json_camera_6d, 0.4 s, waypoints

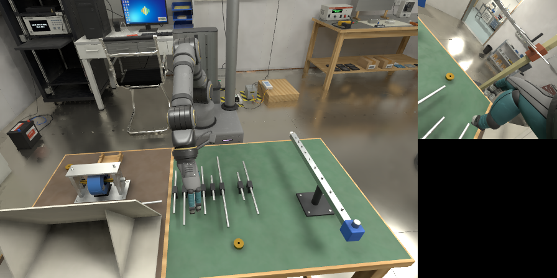R -38 161 624, 2 80 60, 13 60 -79, 46, tips 13 11 104, 18 69 105, 4 70 105. Base. Camera 637, -2 -80 -60
{"arm": {"position": [-0.038, 0.161, 0.624], "rotation": [0.991, -0.094, 0.097, 0.134, 0.598, -0.790], "gripper": 0.046, "thumb": [0.013, 0.011, 0.104], "index": [0.018, 0.069, 0.105], "middle": [0.004, 0.070, 0.105]}, "base": [0.000, 0.000, 0.000]}

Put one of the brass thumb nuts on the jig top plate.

{"arm": {"position": [0.054, 0.218, 0.617], "rotation": [0.996, -0.062, 0.059, 0.084, 0.603, -0.794], "gripper": 0.044, "thumb": [0.013, 0.012, 0.104], "index": [0.018, 0.067, 0.105], "middle": [0.004, 0.068, 0.105]}, "base": [0.000, 0.000, 0.000]}
